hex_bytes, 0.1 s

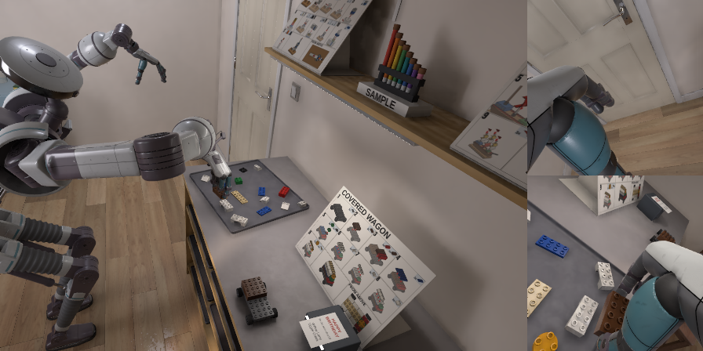R -96 767 1072, -1 100 0, 62 0 -78, 35, tips 21 20 153, 21 96 154, 9 55 79. L -548 538 1704, 0 100 0, -78 0 -62, 119, tips 21 14 152, 30 -130 154, 6 -130 154. Camera 866, 6 53 84, 99 -11 0

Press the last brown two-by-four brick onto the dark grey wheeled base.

7BA9197FB8097F5742D4F8008008008008008008008008008007FF800800800800000800800800800800800800800800
